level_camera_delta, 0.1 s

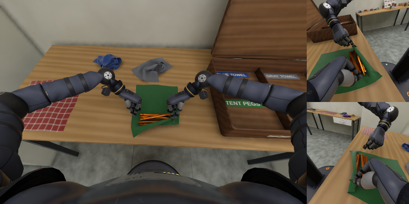R 98 561 268, -5 88 -47, -99 1 12, 0, tips 13 39 125, 17 49 125, 6 45 63, -10 43 56, -22 42 51. L -94 560 277, 0 88 -47, -100 -3 -7, 0, tips 8 -47 122, 18 -44 123, 7 -44 64, -10 -42 57, -22 -42 52. Base. Head 0 58. Camera 620, 0 85 53, 100 0 0

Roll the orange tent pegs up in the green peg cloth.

R500501510493500500500t503522492i503482492m500500500r500501500l500500500 L500502511494500500500t509488496i501508496m500499499r500500499l500500500 B500500500 E500500
